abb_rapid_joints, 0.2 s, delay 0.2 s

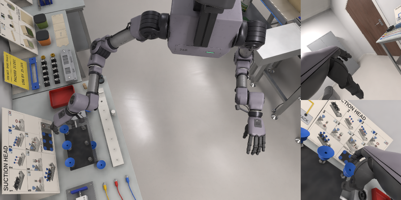R joints -13 51 97 8 -66 80, 409 -633 124, 7 -8 -99, 47 -88 10, 66, tips 15 6 124, 24 87 125, 5 88 125, -11 40 66, -27 37 59. L joints -30 12 134 -2 -37 14, 399 300 183, 50 0 -87, -87 0 -50, 96, tips 15 12 123, 26 -105 124, 5 -106 125, -16 -106 122, -40 -102 103. Torso joints 578. Base. Camera 858 -135 1306, -50 -5 -87, -12 99 1
T_ROB_R: MoveAbsJ [-13.5,51.4,96.5,7.9,-66.3,80.2], vmax, fine, tool0;
T_ROB_R: g_MoveTo 66.3;
T_ROB_R: Set_thumb [15.2,6.4,124.0];
T_ROB_R: Set_index [24.2,87.3,125.4];
T_ROB_R: Set_middle [5.0,88.1,125.0];
T_ROB_R: Set_ring [-11.3,40.1,65.9];
T_ROB_R: Set_little [-27.0,37.5,59.0];
T_ROB_L: MoveAbsJ [-29.6,12.0,133.8,-2.3,-37.2,13.9], vmax, fine, tool0;
T_ROB_L: g_MoveTo 96.0;
T_ROB_L: Set_thumb [15.0,12.0,123.1];
T_ROB_L: Set_index [25.9,-105.4,124.4];
T_ROB_L: Set_middle [5.0,-106.2,125.3];
T_ROB_L: Set_ring [-16.1,-106.4,121.7];
T_ROB_L: Set_little [-39.7,-102.0,103.2];
Set_torso [577.9];
Set_base [0.0,0.0,0.0];

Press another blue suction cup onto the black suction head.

T_ROB_R: MoveAbsJ [-13.3,52.5,101.1,8.1,-71.9,84.4], vmax, fine, tool0;
T_ROB_R: g_MoveTo 51.6;
T_ROB_R: Set_thumb [15.3,19.9,124.0];
T_ROB_R: Set_index [24.1,81.6,125.4];
T_ROB_R: Set_middle [5.0,82.2,125.0];
T_ROB_R: Set_ring [-11.3,40.1,63.9];
T_ROB_R: Set_little [-27.4,37.7,58.7];
T_ROB_L: MoveAbsJ [-29.6,12.6,133.7,-2.4,-37.2,14.5], vmax, fine, tool0;
